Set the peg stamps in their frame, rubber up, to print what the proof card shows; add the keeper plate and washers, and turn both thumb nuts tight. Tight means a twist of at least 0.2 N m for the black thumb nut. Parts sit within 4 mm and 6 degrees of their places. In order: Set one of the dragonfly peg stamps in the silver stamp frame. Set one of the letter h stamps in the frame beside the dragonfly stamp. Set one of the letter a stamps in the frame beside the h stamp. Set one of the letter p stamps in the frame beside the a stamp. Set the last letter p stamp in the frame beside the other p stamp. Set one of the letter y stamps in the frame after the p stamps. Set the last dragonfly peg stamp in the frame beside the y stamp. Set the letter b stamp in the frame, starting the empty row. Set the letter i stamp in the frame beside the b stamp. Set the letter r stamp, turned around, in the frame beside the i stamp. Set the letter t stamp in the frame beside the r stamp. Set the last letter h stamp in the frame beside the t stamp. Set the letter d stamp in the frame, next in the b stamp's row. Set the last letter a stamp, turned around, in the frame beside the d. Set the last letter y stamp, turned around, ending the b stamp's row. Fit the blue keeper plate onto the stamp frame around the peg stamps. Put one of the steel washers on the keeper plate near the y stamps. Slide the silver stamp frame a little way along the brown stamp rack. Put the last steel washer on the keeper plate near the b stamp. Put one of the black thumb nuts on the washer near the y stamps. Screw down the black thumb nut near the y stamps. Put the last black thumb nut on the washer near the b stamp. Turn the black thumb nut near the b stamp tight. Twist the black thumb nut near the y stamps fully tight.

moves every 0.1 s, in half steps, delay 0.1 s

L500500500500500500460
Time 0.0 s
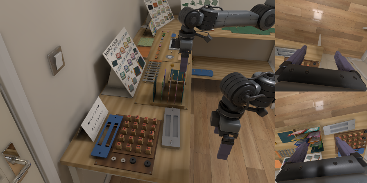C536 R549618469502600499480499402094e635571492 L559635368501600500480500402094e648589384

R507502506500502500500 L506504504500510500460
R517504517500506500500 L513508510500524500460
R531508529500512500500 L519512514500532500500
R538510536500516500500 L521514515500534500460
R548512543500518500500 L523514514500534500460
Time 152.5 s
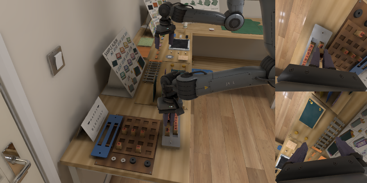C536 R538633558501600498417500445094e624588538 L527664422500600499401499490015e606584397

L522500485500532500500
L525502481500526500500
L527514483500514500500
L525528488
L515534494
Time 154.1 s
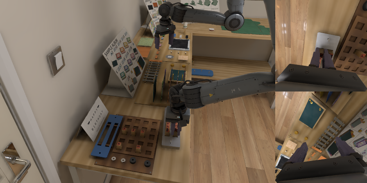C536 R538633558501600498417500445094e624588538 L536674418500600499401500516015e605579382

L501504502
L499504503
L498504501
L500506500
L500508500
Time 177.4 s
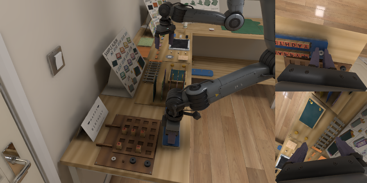C536 R538633558501600498417500445094e624588538 L529676409500600499479500402017e612583409

hold
L499500498
hold
L499502498
hold
L499504498
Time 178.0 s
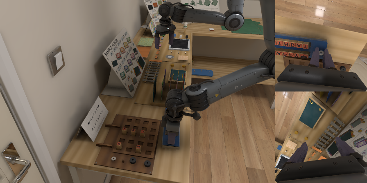C536 R538633558501600498417500445094e624588538 L529676408501600499479500402017e612584409

L500506500
L500506500
L500506500
L499504498
L499502498
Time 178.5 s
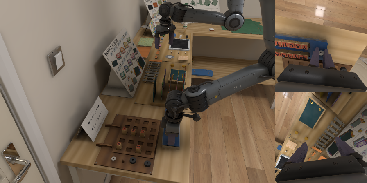C536 R538633558501600498417500445094e624588538 L529677408500600500479500402017e611584408

L499502498
L499504498
hold
hold
L499500498500500500515
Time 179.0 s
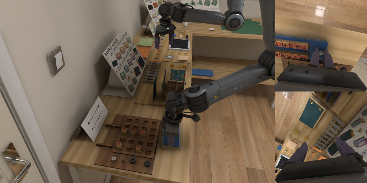C536 R538633558501600498417500445094e624588538 L529678408501600500479500402017e611584408

L499500498500500500509
hold
hold
hold
hold
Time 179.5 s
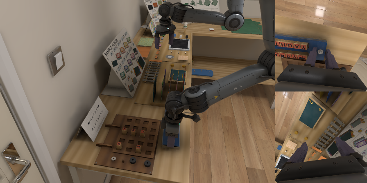C536 R538633558501600498417500445094e624588538 L529678408501600500479500402031e611584408

hold
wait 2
L501486502
L500470500
L500464500500504500500
L500464500500512500540
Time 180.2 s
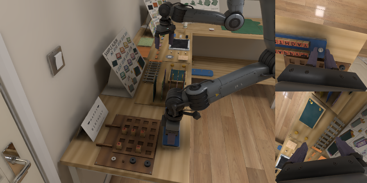C536 R538633558501600498417500445094e624588538 L529673408500600500479500402026e612584409

L500470506500522500540
L501478514500532500540
L501488519500536500540
L502496521500536500540
L505500524500536500540
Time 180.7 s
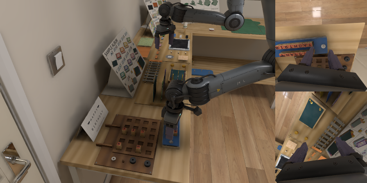C536 R538633558501600498417500445094e624588538 L529667411500600499457500410048e614583408

L506500526500534500527
L506500526500534500500
L506500526500536500500
L505502524500536500500
L503502525502536499500
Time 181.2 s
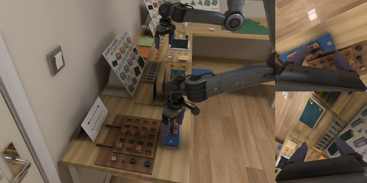C536 R538633558501600498417500445094e624588538 L531667418500600499427499432090e613582400

L503500525502536499500
L504500526500534500500
L506502526500534500500
L503500525500536500500
L503500525500536500500
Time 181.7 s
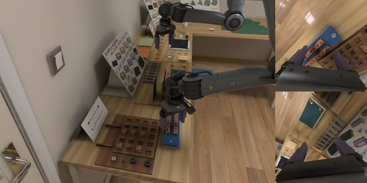C536 R538633558501600498417500445094e624588538 L533668425500600499408499461090e609582394

L505500524500536500500
L505500524500534500500
L505500524500534500500
L505502524502536499500e483502494
L503508523502534499500e480502493
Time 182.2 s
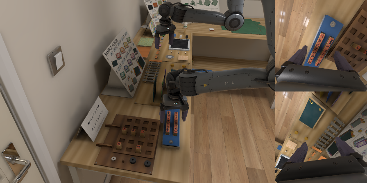C536 R538633558501600498417500445094e624588538 L534668432499600499400499494090e604582388

L502518521500530500500e471502486
L500526511500526500500e467500481
L501536504500514500500
L501542502500504500500
L498538501
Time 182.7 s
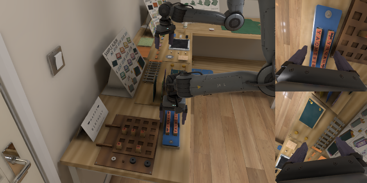C536 R538633558501600498417500445094e624588538 L534674435499600499401500516090e596582384

L498530501
L500524500
L502518499
hold
L502502499
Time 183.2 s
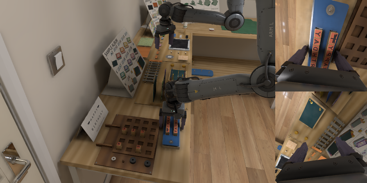C536 R538633558501600498417500445094e624588538 L534682435500600499401500516090e591582383

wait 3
L500500500500500500460
L500500500500500500460
L500500500500500500460
L500500500500500500460
L500500500500500500490
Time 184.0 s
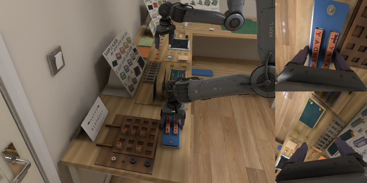C536 R538633558501600498417500445094e624588538 L535682435499600499401500516078e591582383

L500500500500500500490
L500500500500500500490
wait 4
L499500498
hold
L500498496
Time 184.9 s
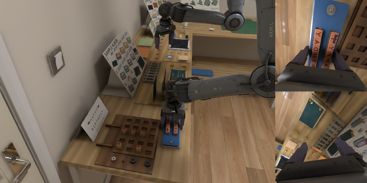C536 R538633558501600498417500445094e624588538 L535682435499600499401500516078e591582383

L500498494
L499498492
L498498490
hold
hold
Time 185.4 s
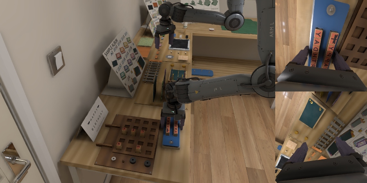C536 R538633558501600498417500445094e624588538 L535682435500600500401500516078e592582383

hold
hold
L497498493
L496498489
L496498484
L495498483
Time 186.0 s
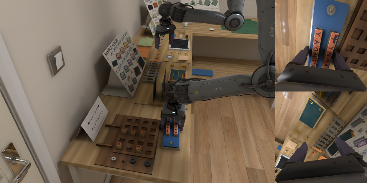C536 R538633558501600498417500445094e624588538 L534682433500600500401500516078e592582382

L496498478
L495498476
L495498476
L493500477
L494500479
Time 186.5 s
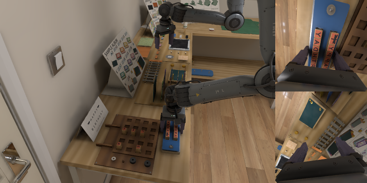C536 R538633558501600498417500445094e624588538 L534682429500600500401500516078e592581380

L494498481
L495498483
L497498486
L498498490
L497498493
